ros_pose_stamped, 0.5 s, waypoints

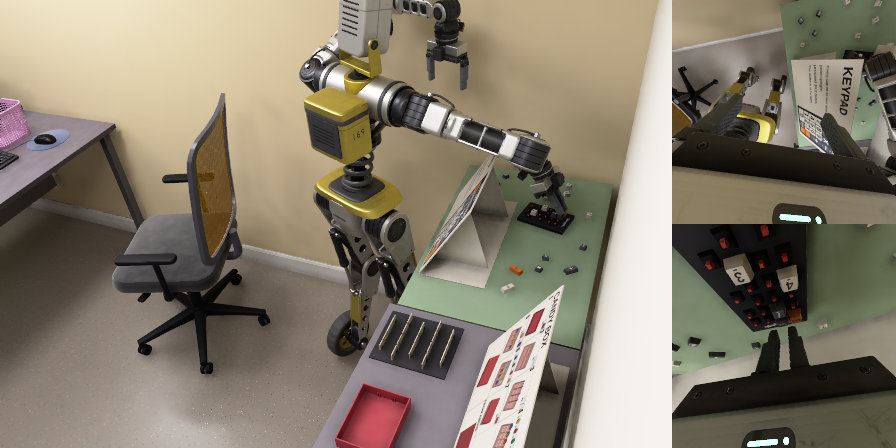R 363 -487 52, 8 -54 -84, 99 15 0, 13. L 260 -131 422, 0 0 -100, 0 -100 0, 110. Base. Camera -1010 -1199 1197, 47 64 -61, 74 -66 -12
right_pose: {position: {x: 0.3627, y: -0.4869, z: 0.0525}, orientation: {x: 0.624, y: 0.728, z: -0.186, w: 0.215}}
right_gripper: {position: 0.0134}
left_pose: {position: {x: 0.2599, y: -0.1306, z: 0.4219}, orientation: {x: -1.000, y: -0.001, z: 0.000, w: 0.000}}
left_gripper: {position: 0.1100}
base: {forward: 0.0000, left: 0.0000, turn_left: 0.000}

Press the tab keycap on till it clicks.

right_pose: {position: {x: 0.3635, y: -0.4879, z: 0.0385}, orientation: {x: 0.623, y: 0.728, z: -0.186, w: 0.215}}
right_gripper: {position: 0.0000}
left_pose: {position: {x: 0.2596, y: -0.1307, z: 0.4219}, orientation: {x: -1.000, y: -0.001, z: 0.000, w: 0.000}}
base: {forward: -0.0002, left: 0.0000, turn_left: 0.000}
